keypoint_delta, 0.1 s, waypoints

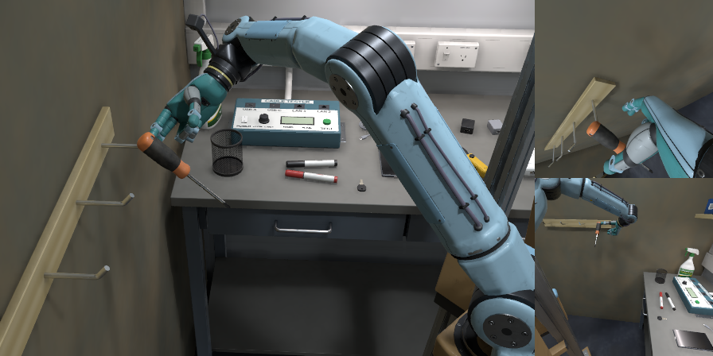R -168 659 976, -17 14 -98, -74 63 22, 93, tips 15 -7 124, 24 101 125, 6 101 125, -10 40 66, -21 39 59. Camera 1064, 0 61 79, 100 0 0

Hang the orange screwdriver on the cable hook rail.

R525494533500500500500500501t500500500i500500500m500499500r500500500l499500500
